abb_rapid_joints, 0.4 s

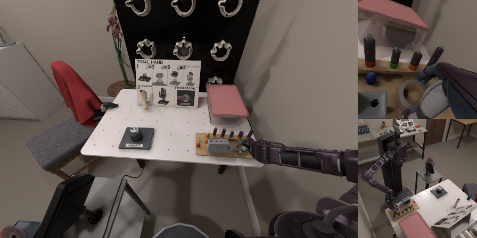R joints 48 84 -92 110 12 -45 131, 408 -410 25, 26 21 -94, 62 -79 0, 56, tips 13 6 104, 20 75 106, 5 74 105, -8 34 55, -18 33 50. Torso joints 670. Base. Head -14 46. Camera 128 -22 613, 68 -16 -72, -24 -97 0
MoveAbsJ [47.9,83.8,-91.5,110.3,11.9,-45.4,131.0], vmax, fine, tool0;
g_MoveTo 55.5;
Set_thumb [13.1,6.3,104.4];
Set_index [20.2,75.2,105.6];
Set_middle [5.3,73.7,105.3];
Set_ring [-8.4,33.8,55.3];
Set_little [-18.2,32.8,49.7];
Set_torso [670.3];
Set_base [0.0,0.0,0.0];
Set_head [-13.7,45.8];

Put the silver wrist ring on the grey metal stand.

MoveAbsJ [48.0,83.9,-91.5,110.4,11.9,-45.5,131.0], vmax, fine, tool0;
g_MoveTo 50.3;
Set_thumb [13.0,10.6,104.4];
Set_index [19.2,72.9,105.6];
Set_middle [5.2,70.6,105.3];
Set_ring [-8.4,33.9,55.3];
Set_little [-18.0,33.2,50.4];
Set_base [-0.1,-0.2,0.0];
